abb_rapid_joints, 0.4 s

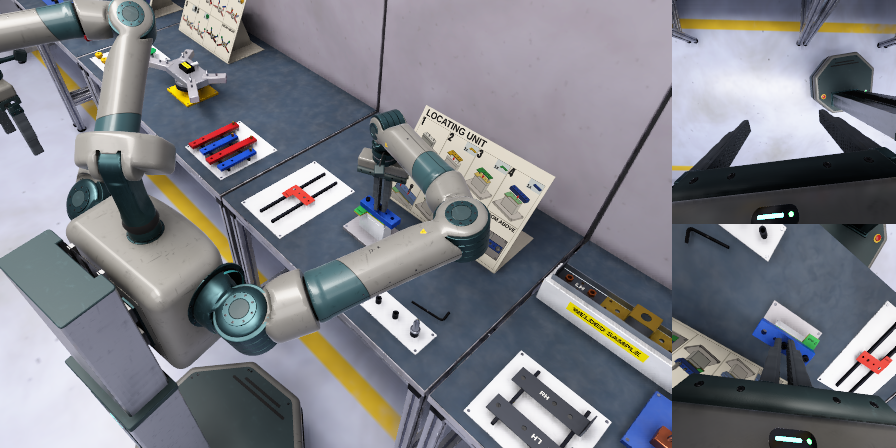R joints 105 35 -97 100 -78 89 -132, 606 -170 129, 0 0 -100, -27 96 0, 11. L joints 128 20 49 122 47 90 25, 78 571 316, 0 0 -100, 0 -100 0, 128. Torso joints 631. Base. Camera -199 -664 1069, 53 43 -73, 63 -78 0
T_ROB_R: MoveAbsJ [105.3,35.2,-97.3,100.3,-77.6,89.3,-131.5], vmax, fine, tool0;
T_ROB_R: g_MoveTo 10.6;
T_ROB_L: MoveAbsJ [127.9,19.6,48.8,122.0,46.8,90.2,25.1], vmax, fine, tool0;
T_ROB_L: g_MoveTo 128.0;
Set_torso [630.6];
Set_base [0.0,0.0,0.0];

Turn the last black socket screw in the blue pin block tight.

T_ROB_R: MoveAbsJ [108.7,35.0,-102.2,100.2,-75.3,85.9,-72.4], vmax, fine, tool0;
T_ROB_R: g_MoveTo 0.0;
